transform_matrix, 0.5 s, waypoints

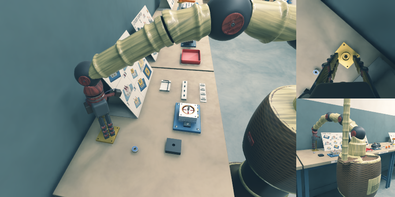R 835 65 45, 0 0 -100, 59 -81 0, 52. Camera 585 487 613, 11 -73 -67, -99 -11 -4
matrix: 0.808 0.590 -0.001 0.835 0.590 -0.808 0.002 0.065 0.000 -0.003 -1.000 0.045; gripper: 0.052

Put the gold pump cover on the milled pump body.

matrix: 0.808 0.590 0.000 0.836 0.590 -0.808 0.002 0.063 0.001 -0.002 -1.000 0.031
